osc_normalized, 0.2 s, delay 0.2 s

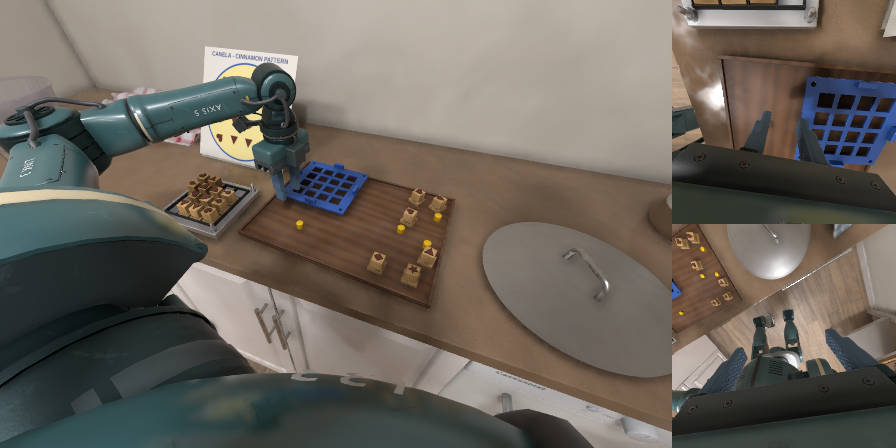R 323 -139 1361, 0 0 -100, 0 -100 0, 110. L 410 415 993, 0 1 -100, 100 5 0, 36. Base. Head 37 44. Camera 95 49 1345, 57 43 -70, 60 -80 0

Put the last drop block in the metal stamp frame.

[0.000, 0.000, 0.000, 0.000, 0.000, 0.000, -1.00, 0.219, -0.265, -0.004, 0.000, -0.004, -0.084, 0.35, 0.000, 0.000, 0.000, 0.000, 0.000]
